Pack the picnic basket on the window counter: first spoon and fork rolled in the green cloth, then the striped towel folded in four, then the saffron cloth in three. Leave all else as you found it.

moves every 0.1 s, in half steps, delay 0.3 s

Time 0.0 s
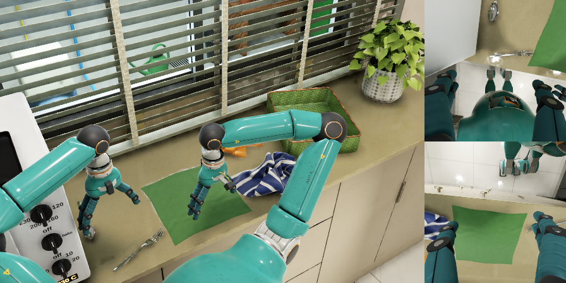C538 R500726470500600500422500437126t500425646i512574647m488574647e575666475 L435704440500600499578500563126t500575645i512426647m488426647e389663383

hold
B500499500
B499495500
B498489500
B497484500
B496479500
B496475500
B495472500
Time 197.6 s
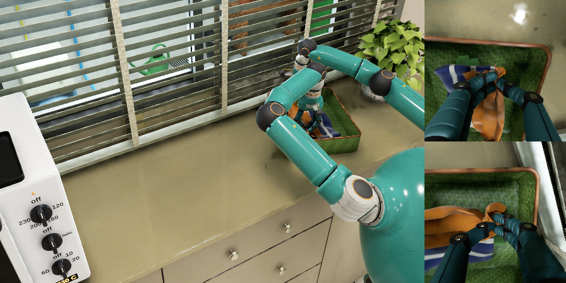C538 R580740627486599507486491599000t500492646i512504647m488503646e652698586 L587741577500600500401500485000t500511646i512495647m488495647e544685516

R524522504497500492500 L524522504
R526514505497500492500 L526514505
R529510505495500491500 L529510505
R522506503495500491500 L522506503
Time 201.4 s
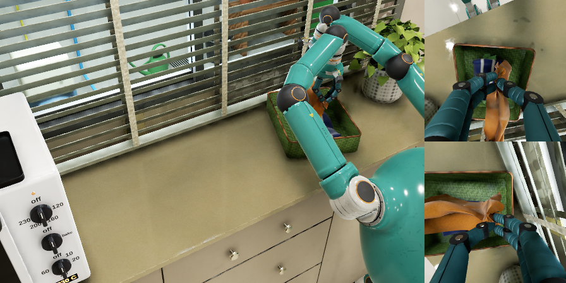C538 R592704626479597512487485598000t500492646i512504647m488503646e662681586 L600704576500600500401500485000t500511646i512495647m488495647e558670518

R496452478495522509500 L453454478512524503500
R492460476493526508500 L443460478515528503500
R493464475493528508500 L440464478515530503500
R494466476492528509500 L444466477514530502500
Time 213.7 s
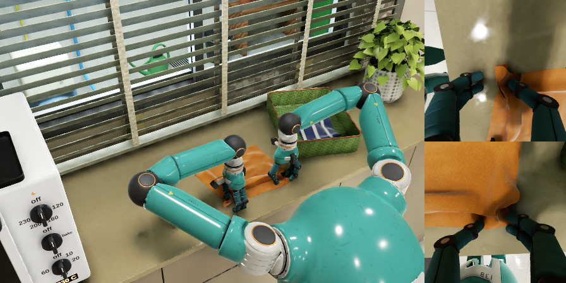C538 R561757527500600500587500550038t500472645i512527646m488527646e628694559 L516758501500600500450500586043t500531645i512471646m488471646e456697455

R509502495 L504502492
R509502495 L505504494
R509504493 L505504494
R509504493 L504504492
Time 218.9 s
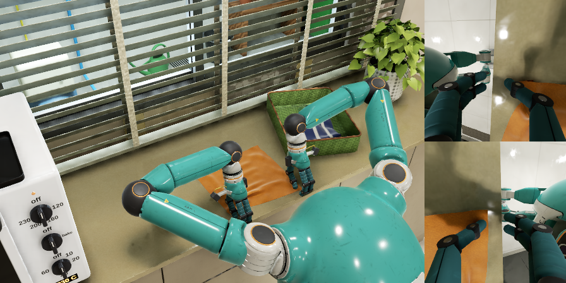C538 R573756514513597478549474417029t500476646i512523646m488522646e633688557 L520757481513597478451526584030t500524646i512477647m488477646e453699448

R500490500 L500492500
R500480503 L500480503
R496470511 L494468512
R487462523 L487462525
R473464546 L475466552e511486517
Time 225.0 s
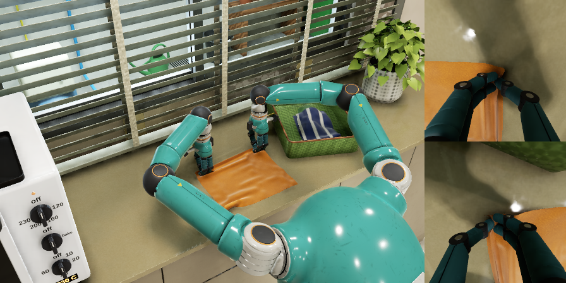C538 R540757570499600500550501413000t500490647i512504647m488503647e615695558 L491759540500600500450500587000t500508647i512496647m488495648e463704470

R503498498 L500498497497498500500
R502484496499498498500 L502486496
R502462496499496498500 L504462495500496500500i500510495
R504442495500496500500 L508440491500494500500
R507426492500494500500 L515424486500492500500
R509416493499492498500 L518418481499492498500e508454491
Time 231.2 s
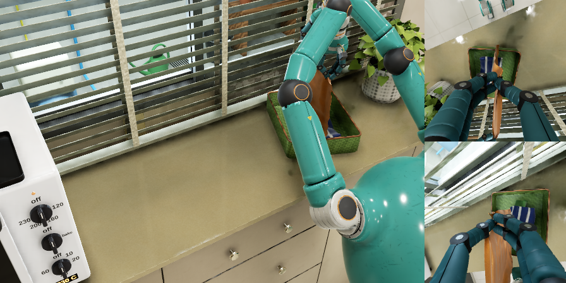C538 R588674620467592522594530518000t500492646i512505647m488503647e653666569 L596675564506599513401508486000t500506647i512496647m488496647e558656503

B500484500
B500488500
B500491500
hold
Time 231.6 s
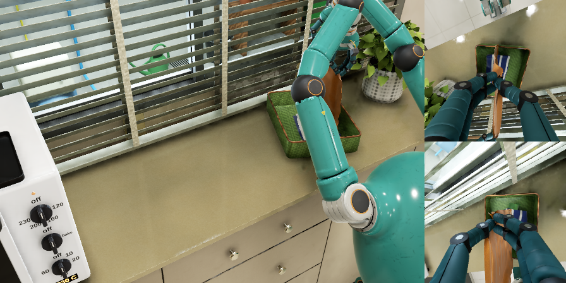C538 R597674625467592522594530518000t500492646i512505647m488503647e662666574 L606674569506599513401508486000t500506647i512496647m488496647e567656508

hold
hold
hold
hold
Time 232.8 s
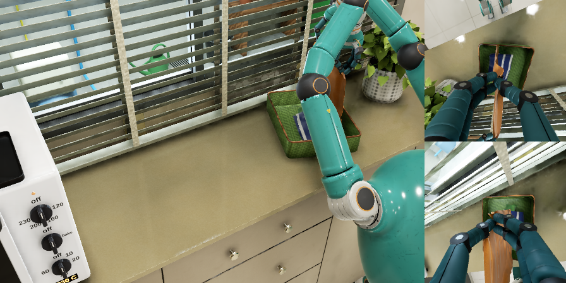C538 R601674627467592522594530518000t500492646i512505647m488503647e665666576 L609674571506599513401508486000t500506647i512496647m488496647e570656510

hold
hold
hold
hold
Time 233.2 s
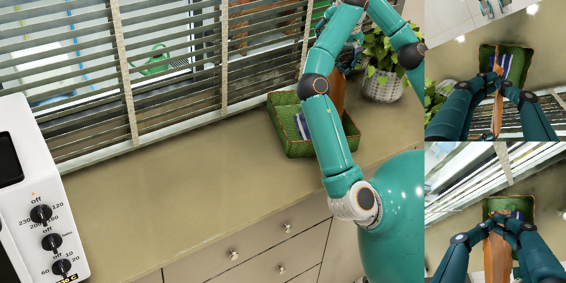C538 R601674627467592522594530518000t500492646i512505647m488503647e665666576 L609674571506599513401508486000t500506647i512496647m488496647e570656510

hold
hold
hold
hold
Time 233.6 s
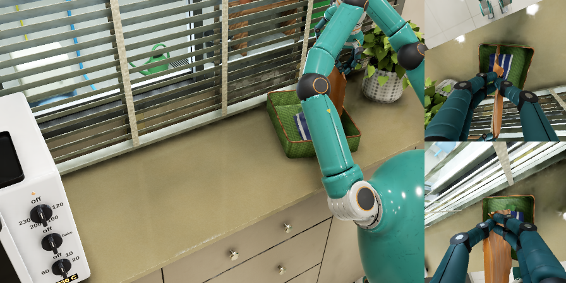C538 R601674627467592522594530518000t500492646i512505647m488503647e665666576 L609674571506599513401508486000t500506647i512496647m488496647e570656510

hold
hold
R501502502 L501502502
R505510506499500498500 L505510506498500501500
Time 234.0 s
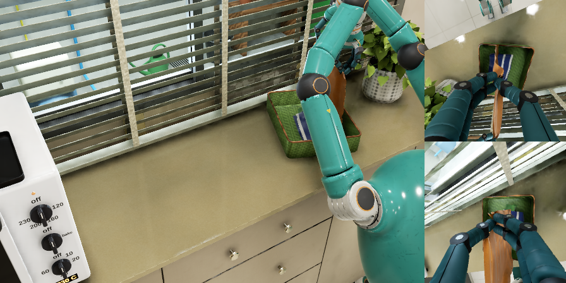C538 R601674627467592522594530518000t500492646i512505647m488503647e665666576 L609674571506599513401508486000t500506647i512496647m488496647e570656510

R514520515499500496500 L513520513496500501500
R522538526497500492500 L522538526492500503500
R527552535494500489500 L527552535489500506500
R520560533494502489500 L519562534489500506500
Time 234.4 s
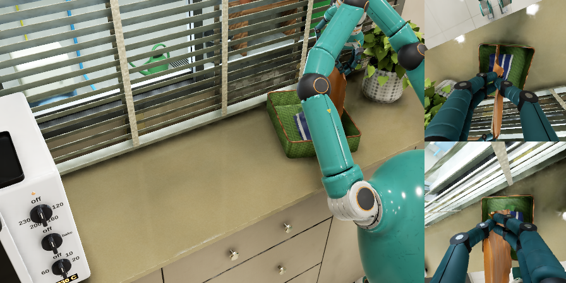C538 R601675628468592522594529518000t500492646i512505647m488503647e666667577 L610676572506599512401508486000t500506647i512496647m488496647e571657511

R503564523494502489500 L503564523489500506500
R476562508494500492500 L477562510491500505500e480522513
R452558497 L454558500492500503500e456518499
R438554492500500503500 L438554492
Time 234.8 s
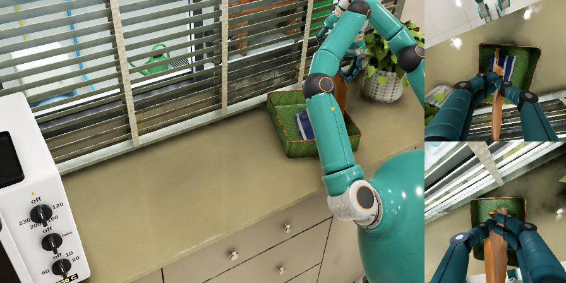C538 R606687634475595519596522516000t500492646i512505647m488503647e668671581 L614688578502600505401503485000t500506647i512496647m488496647e576661518

R434552490501500507500 L433552489
R433552491502500509500 L431550490
R435550492501498507500 L434550490
R451546492 L449546494e454518483
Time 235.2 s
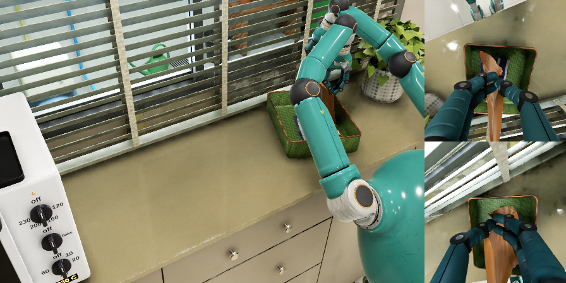C538 R596699634475596516596522516000t500492646i512505647m488503647e663677583 L604701578500600500401500485000t500506647i512496647m488496647e567666519

R472542496498500501500 L474542495
R512534503494500492500 L514534502
R547526509492500483500 L549528508
R569522510490500480500 L571524511
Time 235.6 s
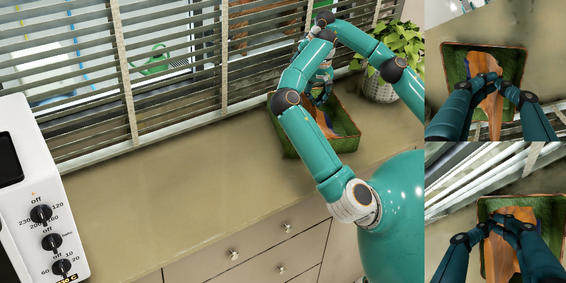C538 R583710632472595516595526517000t500492646i512505647m488503647e657683583 L591711576500600500401500485000t500506647i512496647m488496647e554672515

R578524513488500479500 L580522512e546500530
R578528513488500479500 L580526512e549500530
R576532510490500480500 L577532511e549504530
R570538509491500485500 L571538511
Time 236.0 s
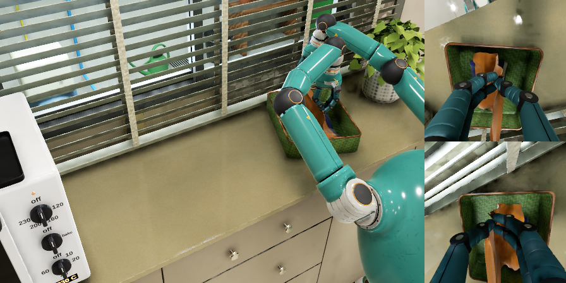C538 R594716634483598510598515515000t500492646i512505647m488503647e659686586 L602718578500600500401500485000t500506647i512496647m488496647e556674518

R563546509491500489500 L563544509
R541554507494500492500 L541554507
R512558503495500494500 L514560502
R478554497 L479554496
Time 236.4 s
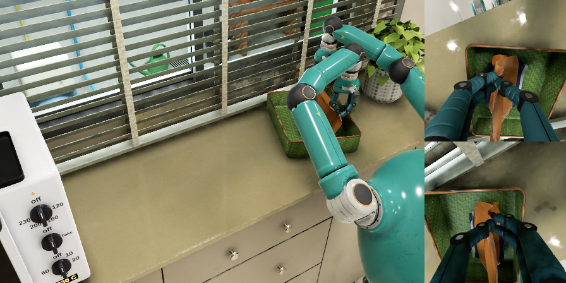C538 R611724636496600503599503515000t500492646i512505647m488503647e668688591 L619725580500600500401500485000t500506647i512496647m488496647e567675525

R451546492500500500500 L452546494e457516490
R444540490 L443538491e452512484
R445532492502500503500 L445534492e454512483
R452530494 L451530492
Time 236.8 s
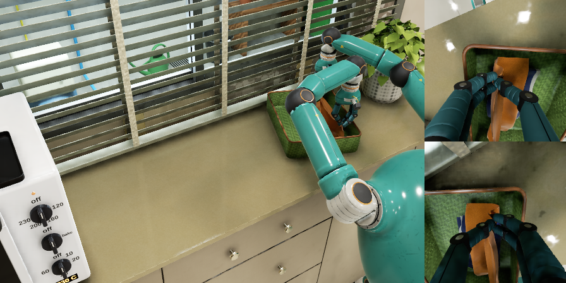C538 R611736636500600500599500515000t500492646i512505647m488503647e672694594 L619737580500600500401500485000t500506647i512496647m488496647e567680528

R458530495504500505500 L457530493
R461530495504500505500 L461530495
R464526495 L464526495
R472520496502500503500 L472520496
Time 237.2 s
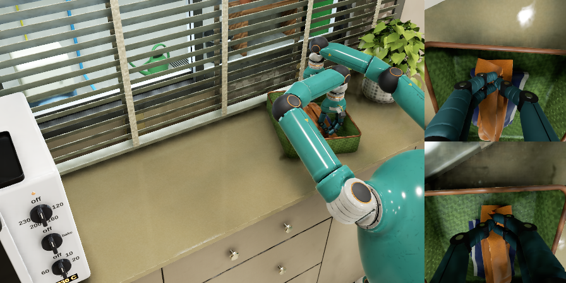C538 R599744634498600501599502515000t500492646i512505647m488503647e661698591 L608745578500600500401500486000t500506647i512496647m488496647e557683524

R482514496 L482514496
hold
hold
L500500500
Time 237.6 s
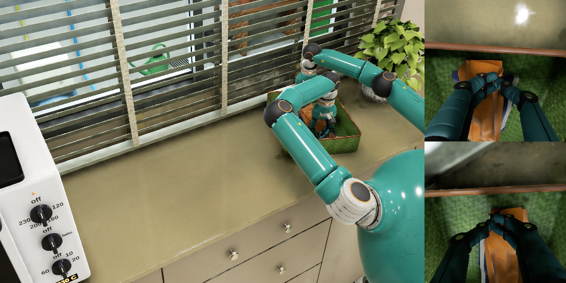C538 R592749634496600503599504515000t500492646i512505647m488503647e656701589 L601750577500600500401500486000t500506647i512496647m488496647e550686522

R498500501
hold
hold
hold
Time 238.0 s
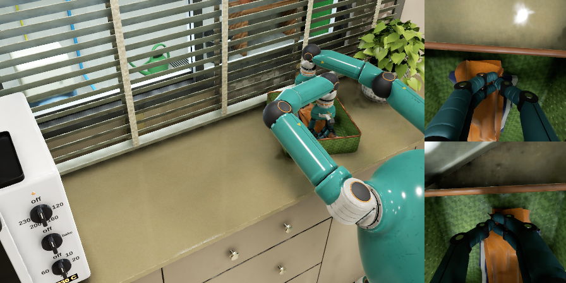C538 R592749633495600503599504515000t500492646i512505647m488503647e656702589 L600750577500600500401500486000t500506647i512496647m488496647e550687521

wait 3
Lt500486493
Rt500508496i500496497m500496497 Lt500492495i500505497m500505497
Rt500495498i500508499m500509499 Lt500506498i500492499m500492499
Rt500486499i500517499m500518499 Lt500516499i500483499m500483499
Rt500484500i500518500m500520500 Lt500518500i500481500m500481500
hold
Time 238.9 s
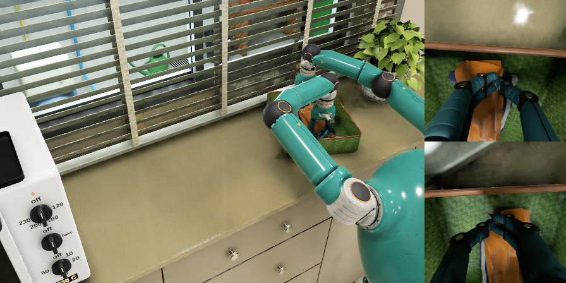C538 R592749634495600503599504515000t500492646i512505647m488503647e655702589 L600750577500600500401500486000t500506647i512495647m488496647e550687521

Rm500507500 Lt500506500i500493500m500493500
Ri500502500m500502500 Li500498500
hold
hold
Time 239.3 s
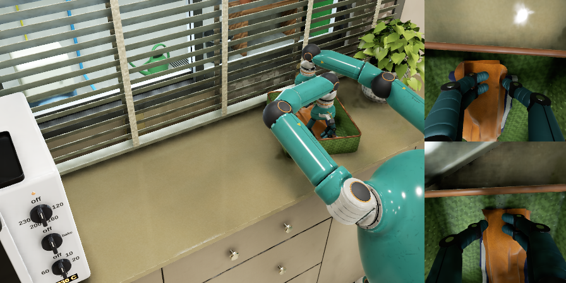C538 R592749634495600503599504515026t500478646i512521646m488521647e655702589 L600750577500600500401500486026t500523646i512479647m488479647e550687521

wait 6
R500496500 L500496500
R500484500 L500484500
R499468498502500503500 L497468500
R499446498502500506500 L496446498e506470488
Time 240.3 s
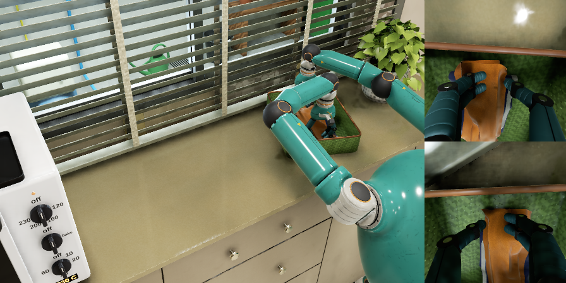C538 R592749634495600503599504515030t500475646i512523646m488523647e655702589 L600750577500600500401500486030t500524646i512477646m488477646e550687521

R500426500502502506500 L496426495500502500500
R505414494504506505500 L496414485500506500500
R510410490504508505500 L494410472498508501500
R519406488502512506500 L492406461498512501500e497458467
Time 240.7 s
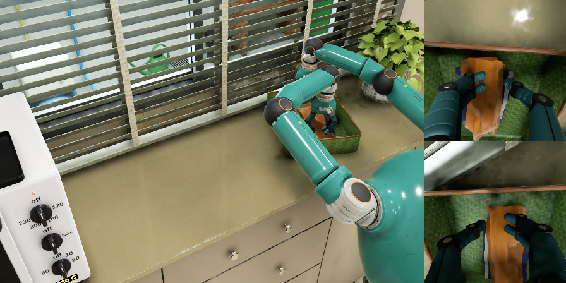C538 R592740634492600504599507514030t500475646i512523646m488523647e656699589 L599741577500600500401500486030t500524646i512477646m488477646e550683520

R522404486499514506500 L493404455500516500500e496456462
R523406484501514504500 L492408453500516500500e495462464
R521414484501514504500 L490414455500514500500e498468468
R517434489500512503500 L494434466498510501500e502476476
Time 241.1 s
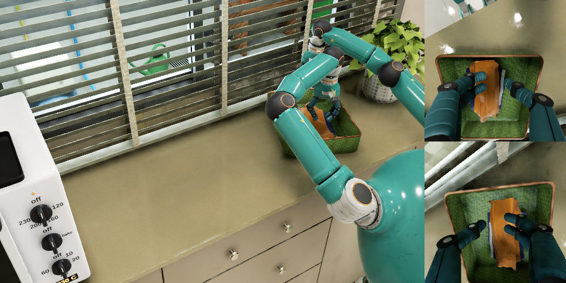C538 R594720631489599507599511507030t500475646i512523646m488523647e658689586 L598721570500600500400500493030t500524646i512477646m488477646e550675515

R511456494498508501500 L497458480498506501500
R505478496 L498480491
L499494496500502500500
hold
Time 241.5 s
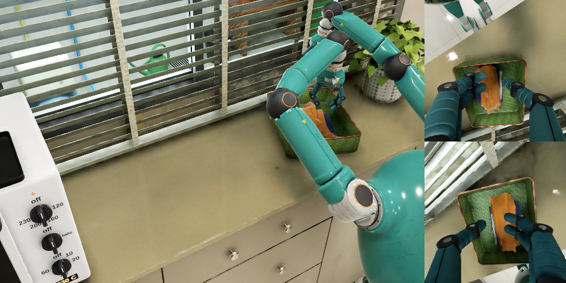C538 R599703628487599508599514498030t500475646i512523646m488523647e659680582 L597704562500600500400500503030t500524646i512477646m488477646e550668507

hold
R509498493500502500500t500497500i500503500m500503500 L496500495499502498500t500504500i500497500m500497500
R521496484500506500500t500489500i500512500m500512500 L490498487500504500500t500512500i500488500m500488500
R538492471499510498500t500481500i500520500m500520500 L485498474500508500500t500520500i500481500m500480500
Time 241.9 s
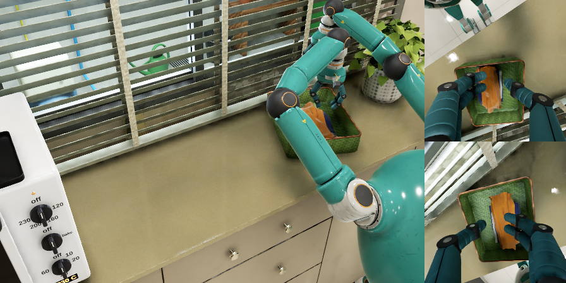C538 R599701628487599508599514497030t500475646i512523646m488523647e658678581 L596702561500600500400500504030t500524646i512477646m488477646e550667506

R550490456497512500500i500517500 L479496463500512500500i500483500m500483500
R558488450497512500500 L475496458500514500500
R562488447496514498500e585486512 L474496457498514501500
R562486447496514498500 L474496457498514501500t500501500
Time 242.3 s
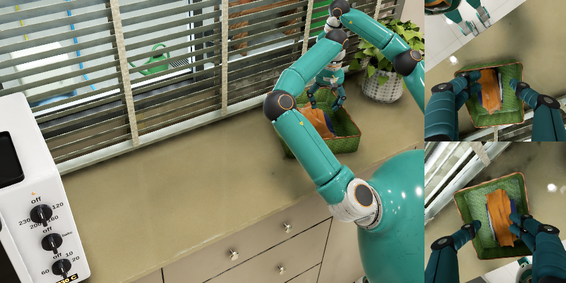C538 R605700623488599509599513492055t500463646i512536647m488536647e668677585 L594702557500600500400500509056t500537646i512465647m488464647e547667504

R562486447496514498500 L474496457500516500500
R561486445494514499500 L474498457500516500500e474504460
R562486447494514499500 L474496457498514501500
R559486449496514498500 L475496458498514501500
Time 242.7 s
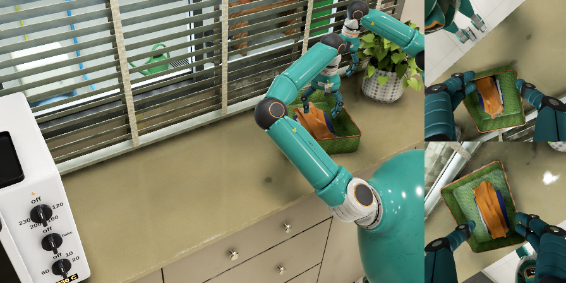C538 R619697612489599509597512481069t500456646i512543646m488543647e687675589 L588701547500600500402500520069t500544646i512457647m488457647e540668497

R555488453496514498500 L478496462500512500500
R540492464496510498500 L482498471500510500500
R526494478496506498500 L488498481
R513498490 L494500492497502500500
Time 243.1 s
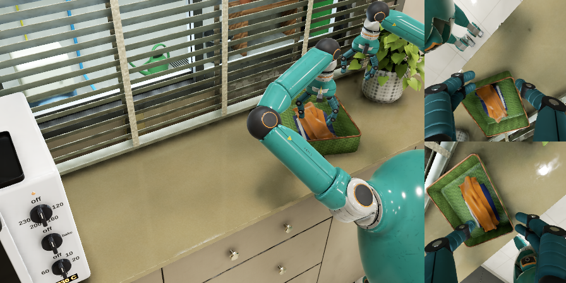C538 R632695600490599508595511470069t500456646i512543646m488543647e702674588 L583700538500600500405500531069t500544646i512457647m488457647e535670489

hold
R500500500500500500500
hold
hold
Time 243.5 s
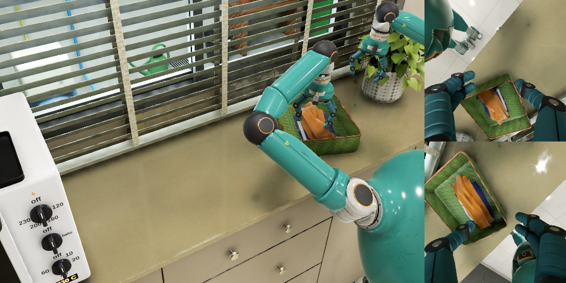C538 R638694596491599506593510466069t500456646i512543646m488543647e707674587 L580700534500600500406500534069t500544646i512457647m488457647e532671485

hold
hold
hold
hold
